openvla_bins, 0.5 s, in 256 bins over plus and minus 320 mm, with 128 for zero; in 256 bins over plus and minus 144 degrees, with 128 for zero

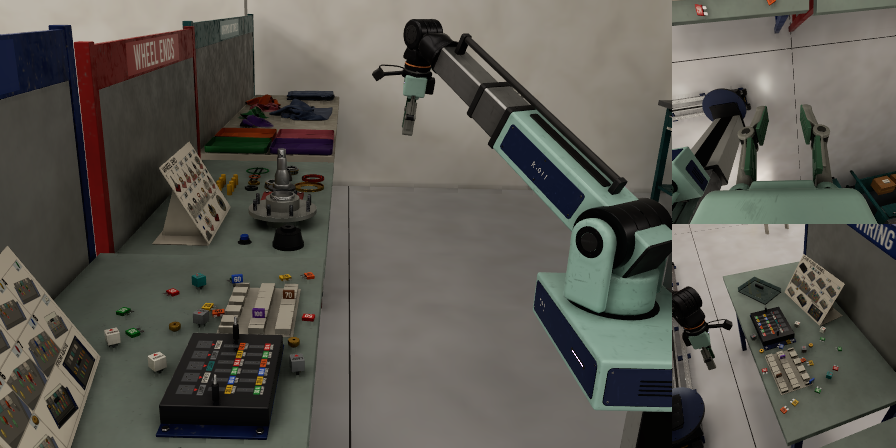R 180 -246 1632, -11 88 46, 9 -46 89, 42. Base. Camera 1578, 2 -95 -32

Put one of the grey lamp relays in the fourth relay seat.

101 161 90 129 126 132 111 128 128 128
